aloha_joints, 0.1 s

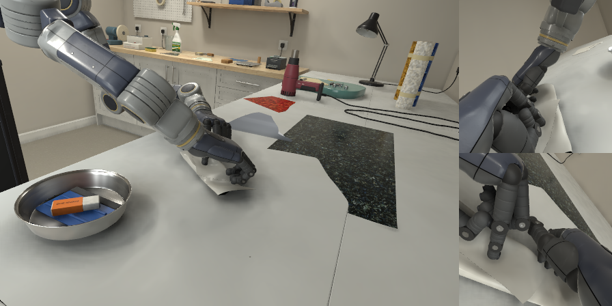R joints -34 80 107 33 -52 -48 -74, 683 78 -12, 11 12 -99, 65 75 16, 0, tips 64 95 80, 22 65 96, 5 67 101, -12 63 96, -30 57 83. L joints 35 27 -38 75 79 -44 -51, 620 113 12, 39 -53 -75, -70 36 -61, 0, tips 21 -44 80, 18 -46 124, 6 -43 75, -10 -40 66, -22 -39 60. Torso joints 597. Camera 897 -363 282, -39 83 -41, 88 46 9
[0.607, 0.464, -0.660, 1.314, 1.373, -0.762, -0.898, 0.00, 0.021, -0.044, 0.080, 0.018, -0.046, 0.124, 0.006, -0.043, 0.075, -0.010, -0.040, 0.066, -0.022, -0.039, 0.060, -0.601, 1.392, 1.874, 0.584, -0.906, -0.832, -1.284, 0.00, 0.064, 0.095, 0.080, 0.022, 0.065, 0.096, 0.005, 0.067, 0.101, -0.012, 0.063, 0.096, -0.030, 0.057, 0.083, 0.597]

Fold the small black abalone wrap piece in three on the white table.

[0.606, 0.469, -0.663, 1.312, 1.373, -0.782, -0.889, 0.00, 0.020, -0.044, 0.080, 0.020, -0.034, 0.118, 0.006, -0.043, 0.075, -0.010, -0.040, 0.066, -0.022, -0.039, 0.060, -0.593, 1.380, 1.869, 0.559, -0.923, -0.829, -1.264, 0.00, 0.065, 0.096, 0.079, 0.022, 0.067, 0.098, 0.005, 0.071, 0.106, -0.012, 0.063, 0.096, -0.030, 0.056, 0.082, 0.596]
